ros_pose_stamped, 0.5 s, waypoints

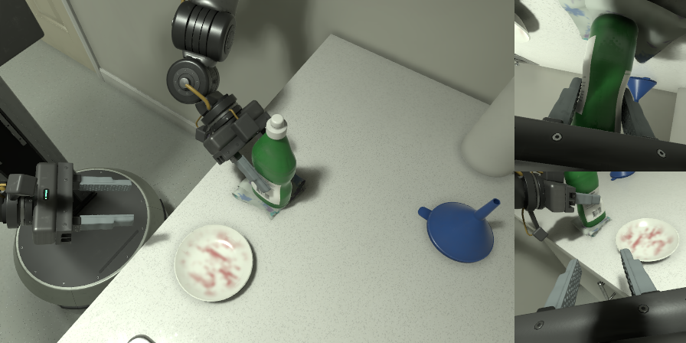R 508 5 111, 61 68 -41, 74 -67 -1, 50. L 662 197 77, 86 -11 -50, 12 99 0, 46. Camera 824 -94 651, -29 42 -86, 82 57 1
right_pose: {position: {x: 0.5078, y: 0.0053, z: 0.1108}, orientation: {x: -0.768, y: -0.339, z: -0.496, w: 0.223}}
right_gripper: {position: 0.0502}
left_pose: {position: {x: 0.6619, y: 0.1973, z: 0.0775}, orientation: {x: 0.054, y: 0.865, z: -0.031, w: 0.499}}
left_gripper: {position: 0.0461}

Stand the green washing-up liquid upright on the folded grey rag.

right_pose: {position: {x: 0.5070, y: 0.0052, z: 0.1113}, orientation: {x: -0.767, y: -0.339, z: -0.497, w: 0.223}}
left_pose: {position: {x: 0.6610, y: 0.1969, z: 0.0748}, orientation: {x: 0.053, y: 0.864, z: -0.030, w: 0.500}}
left_gripper: {position: 0.0363}
